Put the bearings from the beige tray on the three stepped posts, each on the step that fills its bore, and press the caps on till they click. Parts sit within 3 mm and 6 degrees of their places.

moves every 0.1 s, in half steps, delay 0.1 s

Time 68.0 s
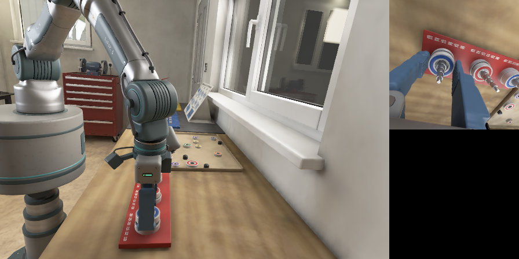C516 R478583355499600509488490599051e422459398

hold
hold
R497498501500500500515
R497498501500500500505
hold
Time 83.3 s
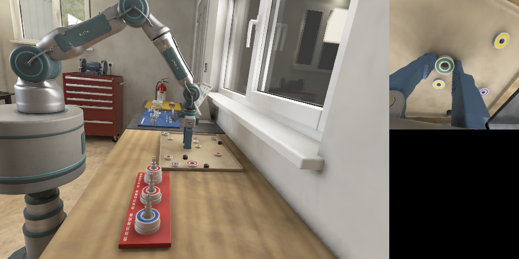C516 R498589490499599511489489599039e437452472

R495442488
R491426473
R486434443
R481454418
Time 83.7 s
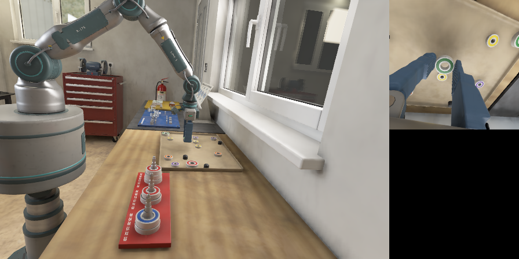C516 R497577485499599511489489599039e431443467

R478470403
R478474399
R476476398
R476476398
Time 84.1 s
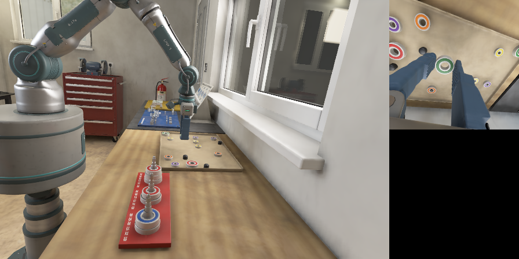C516 R493570464499599512489488599039e426437455

R476478398
R476478398
R476478398
R477478396
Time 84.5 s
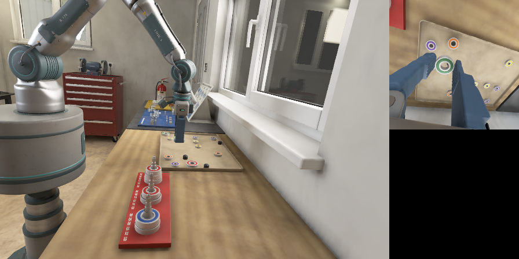C516 R488566442499599512489488599039e422434444

R477480396
R477482396
R477486396
R477490396
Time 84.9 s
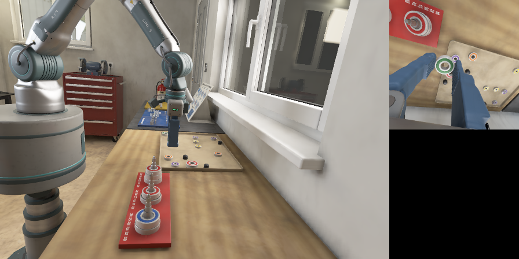C516 R483563419499599512489488599039e418433433

R476494398
R476498398
R476498398
R477498400
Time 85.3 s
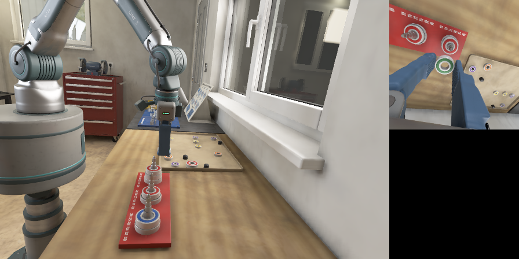C516 R479562397499599512489488599039e416436421

R481504414
R485510434
R489514461
R493514483
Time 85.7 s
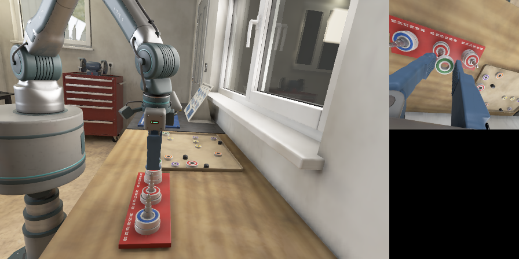C516 R475564380498599511489488599039e416440413

R496508495
R498500499498500499500
R497498501
hold
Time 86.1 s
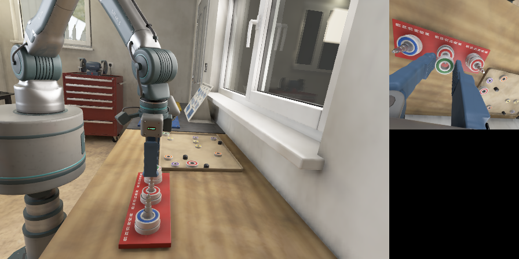C516 R475566378499599511489489599039e416440413

R497500501
R499510502
R499526502
R499542502
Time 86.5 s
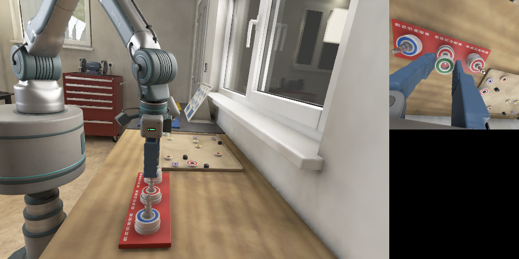C516 R475568379499599510489489599039e418442412

R497548501
R497538501
R497522501
R497516501
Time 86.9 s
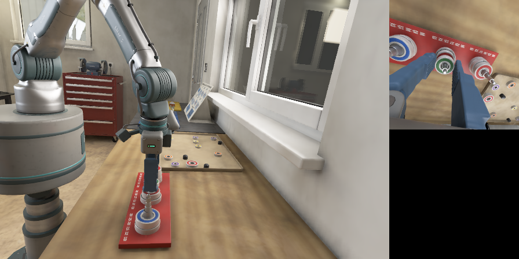C516 R475577379498599511489489599039e421446410

R497516501
R497508501
hold
hold
